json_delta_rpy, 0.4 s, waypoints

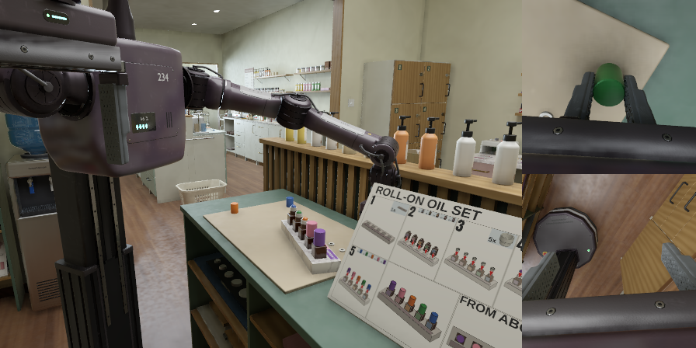R 402 -401 426, 0 0 -100, 0 -100 0, 110. L 578 435 40, 0 0 -100, 95 -31 0, 30. Base. Camera 666 -571 478, -42 88 -23, 90 43 -1

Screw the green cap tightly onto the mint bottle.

{"right": {"position": {"x": 0.6, "y": -0.2, "z": -0.2}, "rotation": {"roll": 0.0, "pitch": -0.1, "yaw": 0.0}}, "left": {"position": {"x": -19.0, "y": -2.0, "z": 40.1}, "rotation": {"roll": 0.1, "pitch": -0.3, "yaw": 10.7}, "grip": 0.20}}
